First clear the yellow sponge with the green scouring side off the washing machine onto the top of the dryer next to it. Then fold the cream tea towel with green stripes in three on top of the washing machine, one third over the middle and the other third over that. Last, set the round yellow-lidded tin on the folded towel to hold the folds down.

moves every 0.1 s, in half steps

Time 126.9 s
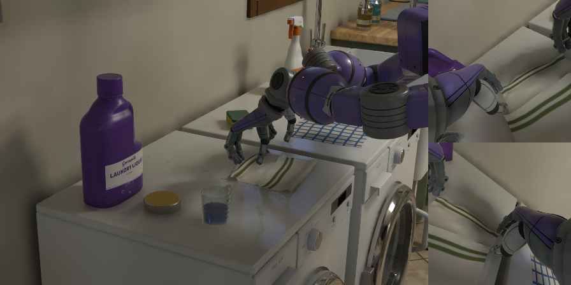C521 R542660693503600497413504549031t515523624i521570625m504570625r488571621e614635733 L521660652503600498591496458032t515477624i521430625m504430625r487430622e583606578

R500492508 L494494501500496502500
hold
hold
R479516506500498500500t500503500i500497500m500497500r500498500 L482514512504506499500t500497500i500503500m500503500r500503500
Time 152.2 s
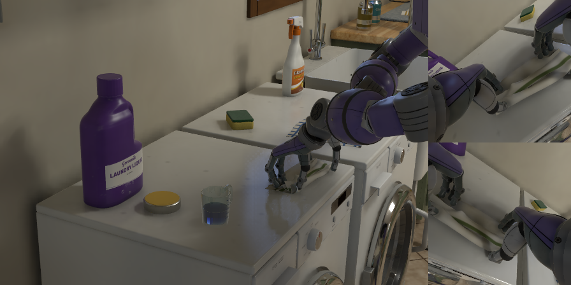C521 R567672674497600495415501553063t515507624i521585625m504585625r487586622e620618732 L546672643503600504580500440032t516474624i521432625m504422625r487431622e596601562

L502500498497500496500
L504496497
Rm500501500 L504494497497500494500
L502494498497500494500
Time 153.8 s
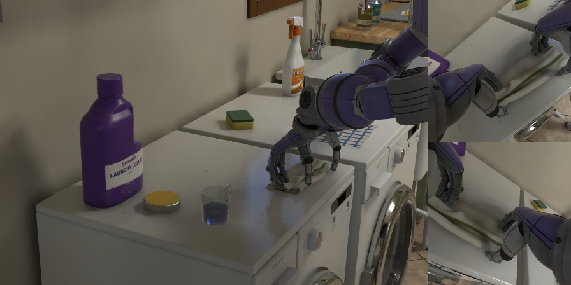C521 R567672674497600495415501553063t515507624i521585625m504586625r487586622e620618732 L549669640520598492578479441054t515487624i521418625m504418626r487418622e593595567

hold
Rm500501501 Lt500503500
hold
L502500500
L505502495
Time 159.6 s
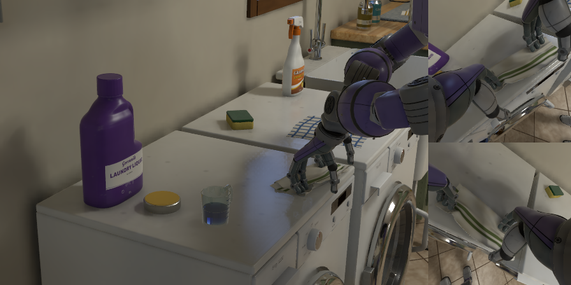C521 R576668667522595480418529550063t515507624i521586625m504586626r487586622e618615734 L561670632520598492578479441063t515492624i521414625m504414625r487414622e596595554

R489508508509502515500
R487506509506500509500
R486504511503500506500
R486502511
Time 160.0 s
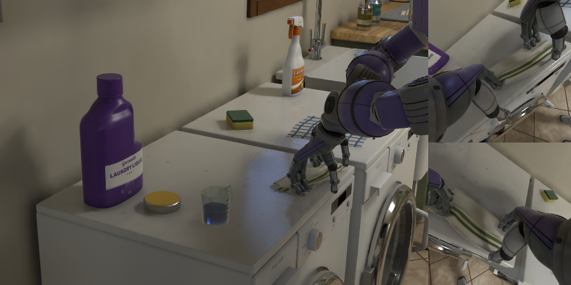C521 R573669669515597483417522551063t515507624i521586625m504586626r487586622e619615733 L561670632520598492578479441063t515492624i521414625m504414625r487414622e596595554

R484502511502500502500
R484502511502500502500
R483502509 Lm500501500
R485502509503500504500
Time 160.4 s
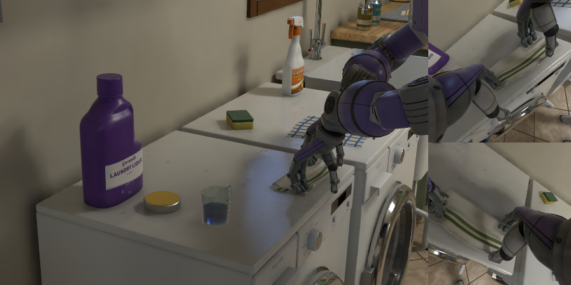C521 R570670672515598484417521551063t515507624i521586625m504586626r487586622e618614734 L561670632520598492578479441063t515492624i521414625m504414625r487414622e596595554

R486502511
R488502511503500504500
R491502508
R496502503500500502500
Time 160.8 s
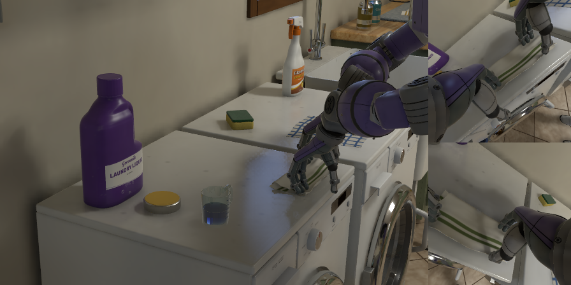C521 R568670673512598486416518552063t515507624i521585625m504585626r487586622e618614734 L561670632520598492578479441063t515492624i521414625m504414625r487414622e596595554

Re496494501
R500500500m499501499 Lm500500501
hold
hold
hold
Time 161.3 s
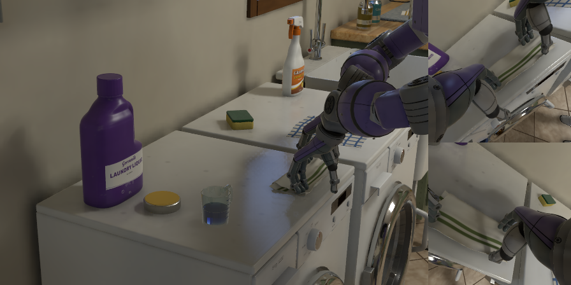C521 R568670673512598486416518552063t515507624i521585625m504586625r487586622e618613735 L561670632520598492578480441063t515492624i521414625m504415626r487414622e596595554

R498472500t500495500i500506500m500505501r500505500 L500486500m501499500
R490446502t500490500i500514499m500511500r500511500 L500470500
R470430492500498502500t500485500i500517499m501515500r500515500 L498456498
R449432479500492502500t500487499i500510500m501513500r500513500 L499452496m499500499
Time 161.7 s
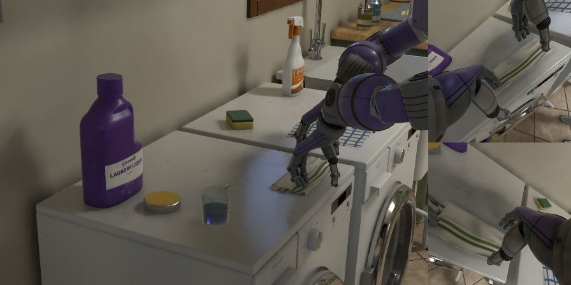C521 R565661673511598486416517551085t515497625i521599625m504597625r487597622e615611735 L561665632520598492578480441063t515492624i521414625m505414626r487414622e596592553

R430448465503484504500t500492499 L495448487500498500500
R416464457503478507500i500501500m500503500 L493446477500498502500
R411472452502474508500 L489448465501494504500
R411472452502474508500 L490454457501490506500
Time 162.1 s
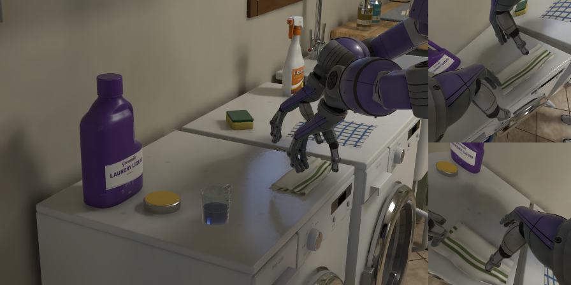C521 R549652665510599489409513539096t515489624i521603625m504604625r487605622e604616726 L560654627518598493579481442063t515492624i521414625m504414625r487414622e596585547

R411472452502476510500 L489458453501488506500
R409472450502476510500e443500450 L487458452501490506500
R413476450502474510500e446494451 L487462454501490506500
R411476448502474510500 L487458452502488508500
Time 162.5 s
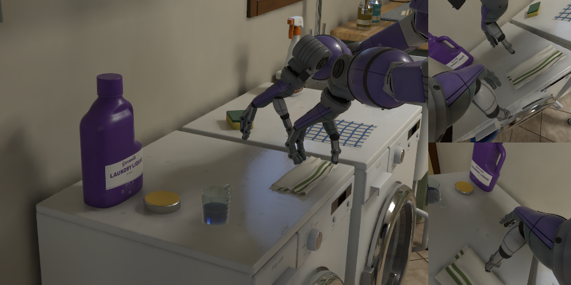C521 R530647655506600492403507523096t515489624i521604625m504604625r487605622e592616715 L557646618514599495585486449063t515492624i521414625m504414625r487414622e600580539

R414480445502474510500 L487460452502488508500
R414480445502476510500 L487458452501490506500
R416484443502476510500 L487460452501490506500
R417486441502474510500 L487460452501488506500
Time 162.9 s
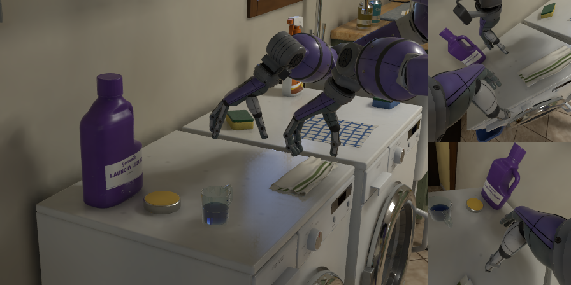C521 R513643644501600495400502505096t515489624i521604625m504604625r487605622e582615702 L554637608509600497589491455063t515492624i521414625m504414625r487414622e605576531

R416488435502474510500 L487460452502488508500
R418490434502474510500 L489460453502488508500
R420492432502476510500 L487460456501490506500
R422494434502476510500 L488462458501490506500
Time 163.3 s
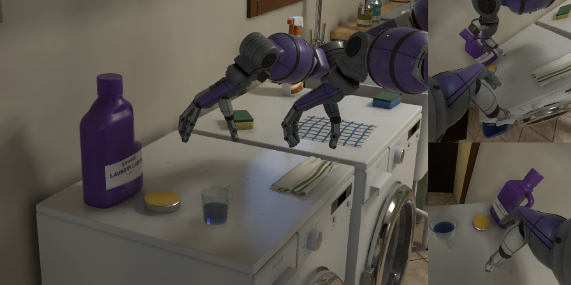C521 R496640630497600496401496486096t515489624i521604625m504604625r487605622e573610688 L552629598504600499593496463063t515492624i521414625m504414625r487414622e611572525

R424496435500476510500 L489470463501492506500
R427494441500478510500 L492474467501492506500
R441496450502482508500 L493478475
R456498462501486506500 L494482481500496502500
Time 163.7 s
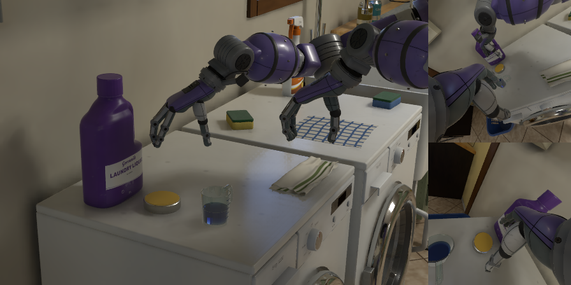C521 R481638618492600497405492471096t515489624i521604625m504604625r487605622e568602672 L550623591500600500595500468063t515492624i521414625m504414625r487414622e615570521

R476502480499492504500 L498490488
hold
hold
hold
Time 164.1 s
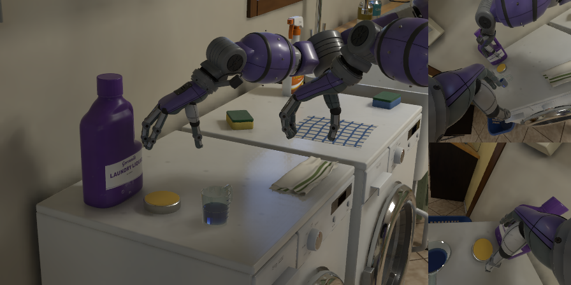C521 R478638615491599496406490467096t515489623i521604625m504604625r487605622e567600668 L549622590500600500595500469063t515492624i521414625m504414625r487414622e616570520

R500500500
hold
R500512500502500500500 L500508500e498514498
R500534500502500498500e497538496 L500528500502500498500e493548495
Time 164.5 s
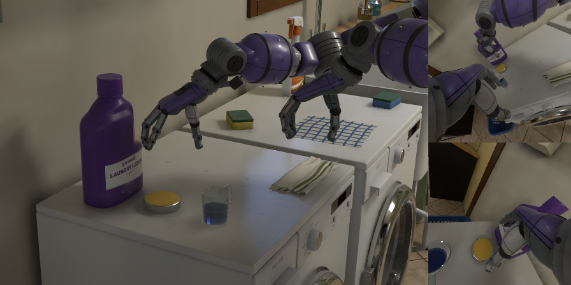C521 R478640615491600497406490467096t515489623i521604625m504604625r487605622e567600668 L549623590500600500595500469063t515492624i521414625m504414625r487414622e615570520

R502556500e497574494 L500550500e486584492
R502562500e497590496 L500558500e484598493
R498552500e497584494 L498552500e487590494
R498540500e497574494 L500544500e489580494
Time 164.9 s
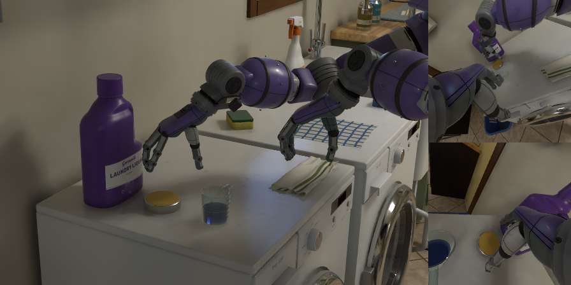C521 R478653615492600497406491467096t515489624i521604625m504604625r487605622e566617667 L549635590501600500595499469063t515492624i521414625m504414625r487414622e613588518

R500530500e497568493 L500534498e489572496
R498516498500500502500e494562491 L500522498498500502500e489562498
R498504498500500502500e496544489 L500508500e490544500
R498492500e498518492 Le494518501
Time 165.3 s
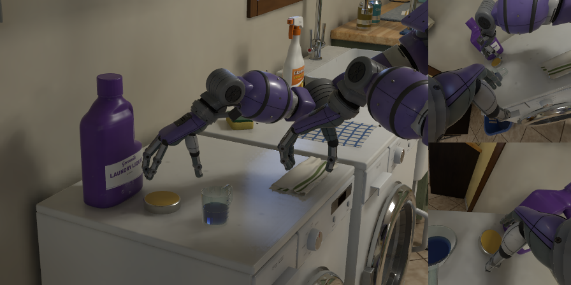C521 R478655615491599496406490467096t515489623i521604625m504604625r487605622e566629665 L549638590500600500595500469063t515492624i521414625m504414625r487414622e611601518

hold
R502504500500500500500
hold
R498504498500498500500i500501500m500501500r500501499
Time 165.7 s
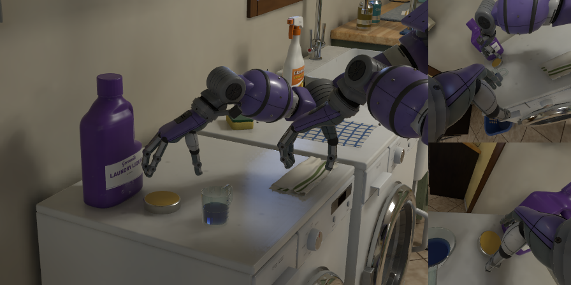C521 R478655615490599496406490467096t515489623i521604625m504604625r487605622e566629664 L549638590500600500595500469063t515492624i521414625m504414625r487414622e611601518

R487518496500486500500t500498499i500502499m500502500r500502499
R476536490500474500500r500502500
R474550491500476500500
R478554494500482500500
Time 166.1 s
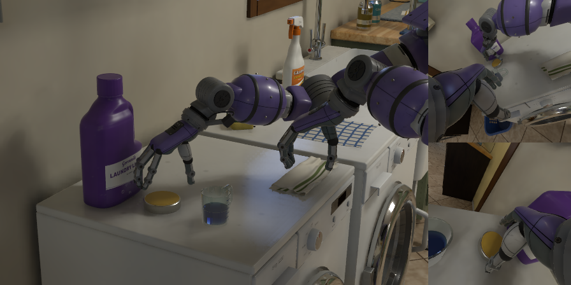C521 R474662613491600495412490454096t515488623i521602625m504606625r487607622e564626662 L549638590500600500595500469063t515492624i521414625m504414625r487414622e611601518

R489548498
R496538499
R500532498
R500528500
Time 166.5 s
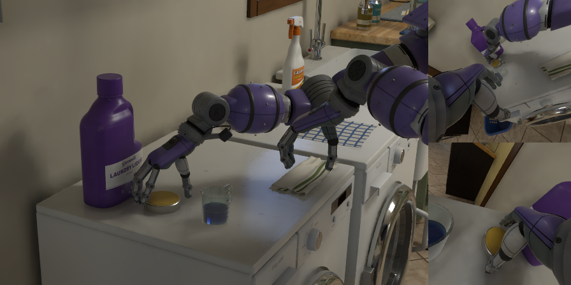C521 R473670613491600495413490452096t515487623i521602625m504606625r487607622e564626660 L549638590500600500595500469063t515492624i521414625m504414625r487414622e611601518

R500518500
hold
hold
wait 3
Rt500509502i500501500m500498500r500498500
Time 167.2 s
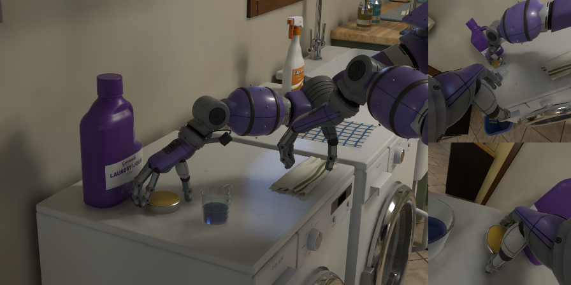C521 R473672613491599495413490452096t515488623i521602626m504606625r487607622e565626660 L549638590500600500595500469063t515492624i521414625m504414625r487414622e611601518

Rt500514502i500495500m500492500r500492500
Rt500515501i500491500m500488500r500489500
Rt500506500i500489499m500488500r500489500
Rt500504500i500497500m500495500r500491500
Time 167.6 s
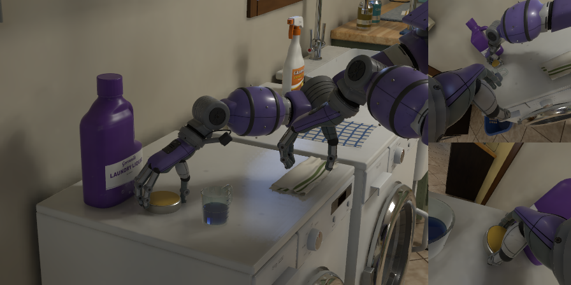C521 R473672613491599495413490452079t515500624i521592625m504595625r487594622e565626660 L549638590500600500595500469063t515492624i521414625m504414625r487414622e611601518

R500498500t500510501m500499500r500496500
Rt501528499i500491501m500496500
Rt502542495i500480501m500490500
Rt502545492i499475500m500485500r501493500
Rt502544491i499474499m500484499
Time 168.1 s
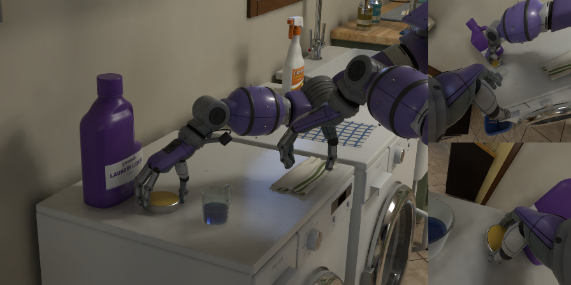C521 R473671613491599495413490452075t516505625i521594626m504597625r487593622e565626660 L549638590500600500595500469063t515492624i521414625m504414625r487414622e611601518

R500500500
Rr501492500
Rt502542491i499476499m501485499
Rt501539493i499479500m501487499
Rt500534495i499482500m501488499r500494500
Rt500528497i499486501m501491500r500495500
Rt499524498i499488501m501492500
Rt499521499i500490501m501493500r501496500
R500498500t499520499i500490501
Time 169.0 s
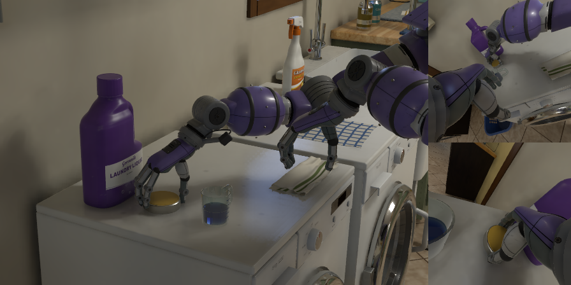C521 R473671613491600495413490452076t516503624i521593626m504596625r487592622e564626660 L549638590500600500595500469063t515492624i521414625m504414625r487414622e611601518

R504484501t499523499i499489501
R507466505t500530497i499485500m500490500r500495500
R512446508t501537495i499481500m500488500r500494500
R514436510t501542493i499479500m500487500r500493500
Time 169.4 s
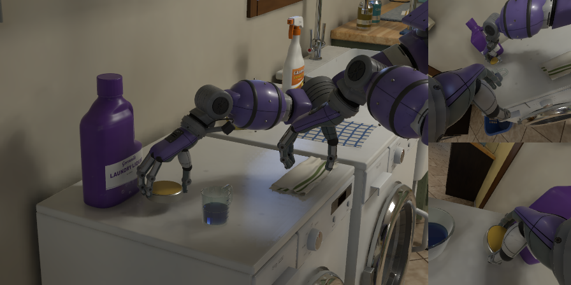C521 R475664614491599495413490452075t515504624i521592626m504595625r487591621e565627662 L549638590500600500595500469063t515492624i521414625m504414625r487414622e611601518

R511452504t501541493
Rt501539494i499480500
R500496500500498500500t501537495i499482500m501489499
Rt500534496i499483501r501494500
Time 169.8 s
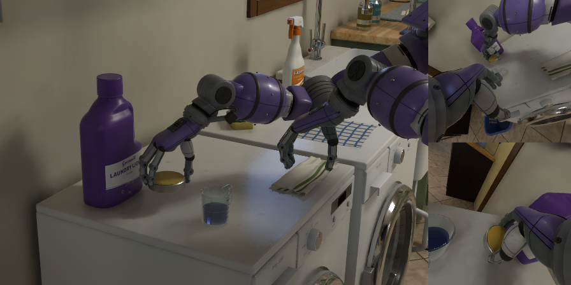C521 R475659615491599495413490451075t515504625i521592626m504596625r487591621e565627664 L549638590500600500595500469063t515492624i521414625m504414625r487414622e611601518

Rt500532496i499485500m501490499
R502498502t500529497i499486501m501491500
R518496517500498500500r501495500
R537492536500494500500
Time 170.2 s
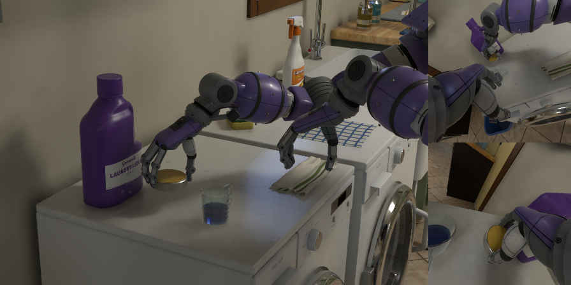C521 R477659617491599495414489451075t515504624i521593626m504596625r487592621e565628666 L549638590500600500595500469063t515492624i521414625m504414625r487414622e611601518

R556486558500490500500
R566482569500486500500t500531497i499484501m501490500
R573482573500486498500i499484500r500494500
R579484572500486498500t500532496
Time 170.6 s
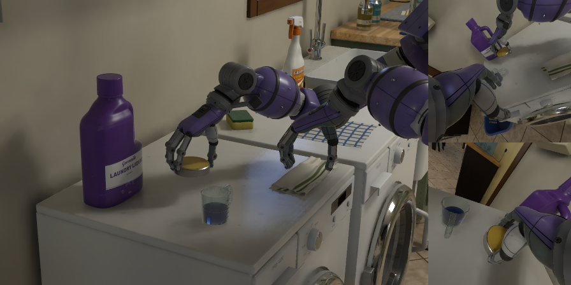C521 R491655630491599494418489443075t515504624i521592626m504596625r487591621e572637682 L549638590500600500595500469063t515492624i521414625m504414625r487414622e611601518

R584486567502486498500t500535496i499482500m501489500
R589490562502484498500i499483500r501494500e552518588
R592496554500484498500t500533496i499484500
R597500547500486498500t500532496
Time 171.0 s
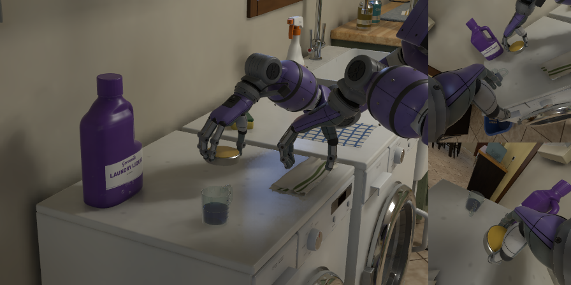C521 R509654642491599493425489435075t515504624i521592626m504596625r487591621e582642699 L549638590500600500595500469063t515492624i521414625m504414625r487414622e611601518

R601504539500486498500
R602506533502486498500t500531497i499485501m501490500
R604508531502484498500t500530497i499486501m501491500
R604510531500484498500t500529497
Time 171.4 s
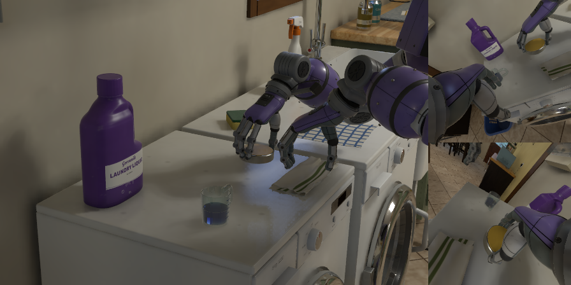C521 R530655649492599492432489428075t515504624i521593626m504596625r487591621e596644713 L549638590500600500595500469063t515492624i521414625m504414625r487414622e611601518

R604510531500486498500t500531496i499485500m501490499e582500555
R604510531500486498500t500533496i499484500e585498549
R601514529502486498500e592496543
R595522528502488498500e594496535
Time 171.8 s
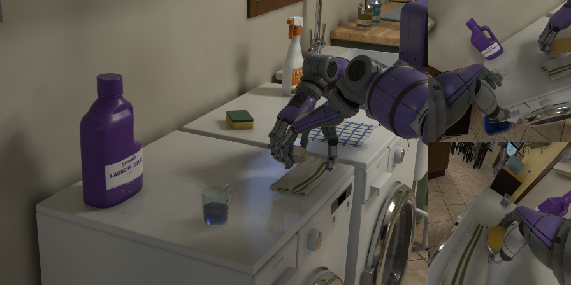C521 R551657655493599492439489422075t515504624i521592626m504596625r487591621e614644724 L549638590500600500595500469063t515492624i521414625m504414625r487414622e611601518

R572536523t500530497i499486501m501491500
R541550514
R518548507t500528498i499487501
R509538504t501529497i499486500
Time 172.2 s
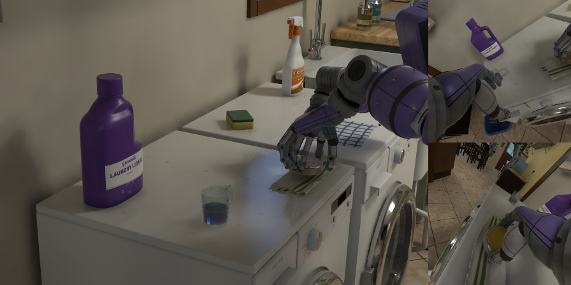C521 R559667658494599492440489421076t515504624i521593626m504596625r487591621e629645726 L549638590500600500595500469063t515492624i521414625m504414625r487414622e611601518

R504528501t501532497i499485501m501490500
R502522500
R500514500
Rt501534496i499483500m501489500
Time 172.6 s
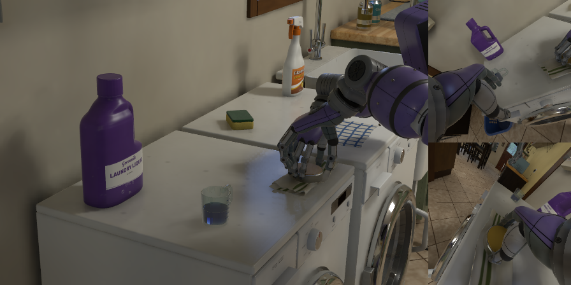C521 R559671658494599492440490421075t515504624i521593626m504596625r487591621e632646725 L549638590500600500595500469063t515492624i521414625m504414625r487414622e611601518

Rt501537495i499481500m501488500r500493501
Rt501538494
Rt501531497i499485500m501491500r500494500
Rt500512500i500494500m500496500r500498500
Rt500499500i500501500m500501500r500501500
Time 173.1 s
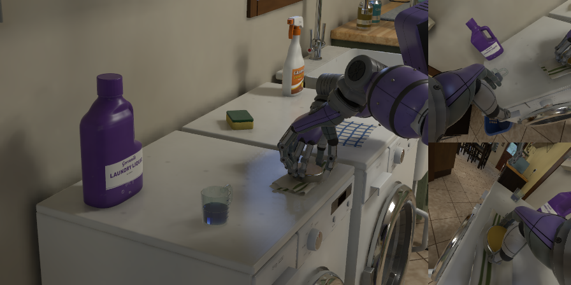C521 R559670658494599492440490421077t515503624i521593626m504596625r487592622e632646725 L549638590500600500595500469063t515492624i521414625m504414625r487414622e611601518

Rt500499500i500501500r500502500
Rt500499500i500502500m500502500r500502500
Rt500499500i500502500m500503500r500503500
Rt500495500i500505500m500505500r500506500
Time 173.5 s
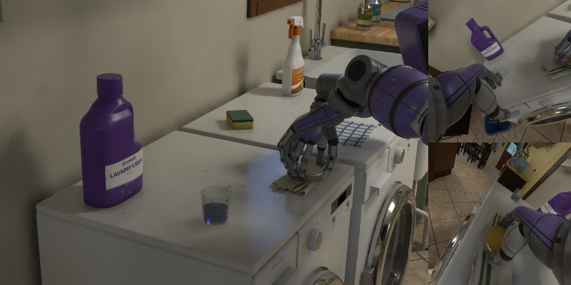C521 R559670658494599492440490421082t515500624i521596626m504599625r487595622e632646725 L549638590500600500595500469063t515492624i521414625m504414625r487414622e611601518

Rt500488499i500509499m500508500r501511500
Rt500488499r501511500
Ri500505499
hold
hold
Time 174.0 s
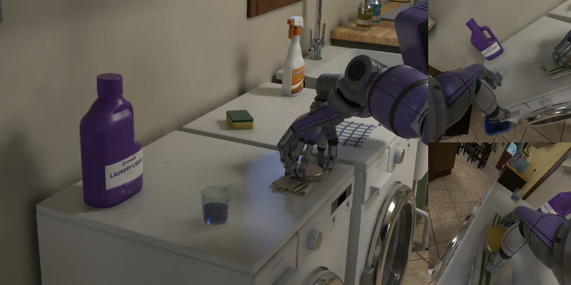C521 R559670658494599492440490421096t515487623i521605624m504606625r488607622e632646725 L549638590500600500595500469063t515492624i521414625m504414625r487414622e611601518

Ri500501500
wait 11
R500498500
R500482500
R500462500
R499448504
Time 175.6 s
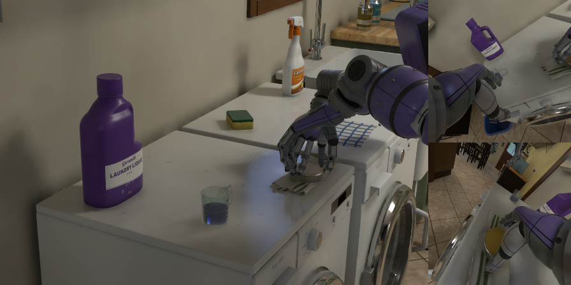C521 R559667658494599492440490421096t515487623i521604625m504606625r488607622e630645726 L549638590500600500595500469063t515492624i521414625m504414625r487414622e611601518

R496444509
R488442525e474480515
R481442538e479478516
R474438554e479472520
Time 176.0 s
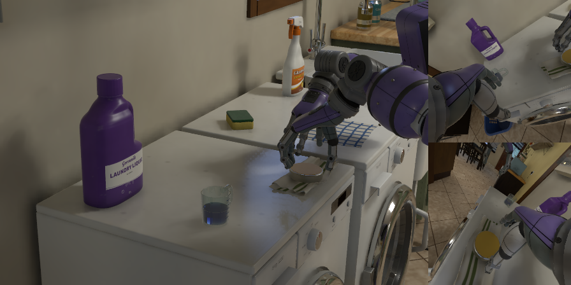C521 R557655663494599492440490421096t515487623i521604625m504606625r488607622e625641729 L549638590500600500595500469063t515492624i521414625m504414625r487414622e611601518

R470432565
R468434567
R471438563
R477450549
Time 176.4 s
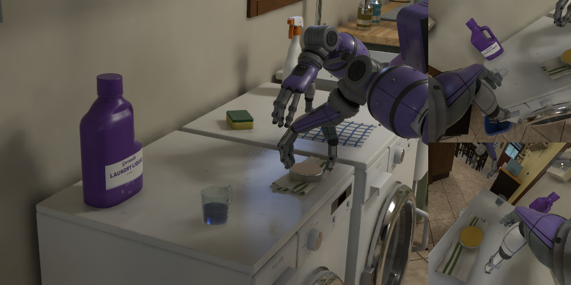C521 R551642676494599491440489421096t515487623i521604625m504606625r488607622e620634733 L549638590500600500595500469063t515492624i521414625m504414625r487414622e611601518

R483464538
R490480520
hold
R500500500
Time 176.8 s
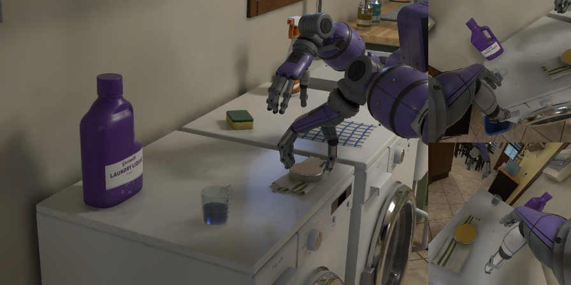C521 R549636681494599492440490421096t515487623i521604625m504606625r488607622e618631735 L549638590500600500595500469063t515492624i521414625m504414625r487414622e611601518

hold
hold
hold
R500502500
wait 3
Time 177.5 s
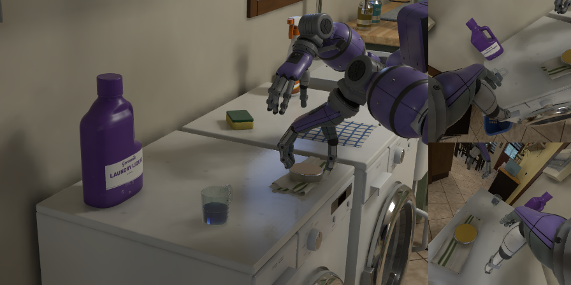C521 R549637681494599492440490421096t515487623i521604625m504606625r488607622e618631735 L549638590500600500595500469063t515492624i521414625m504414625r487414622e611601518

hold
hold
hold
hold
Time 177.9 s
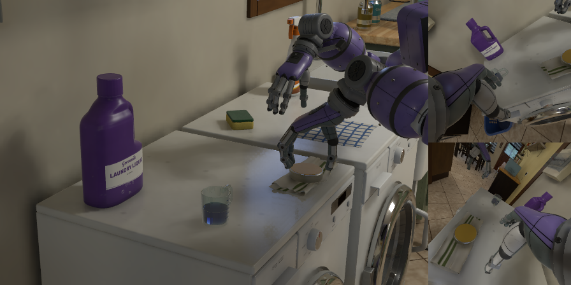C521 R549637681494599492440490421096t515487623i521604625m504606625r488607622e618631735 L549638590500600500595500469063t515492624i521414625m504414625r487414622e611601518

hold
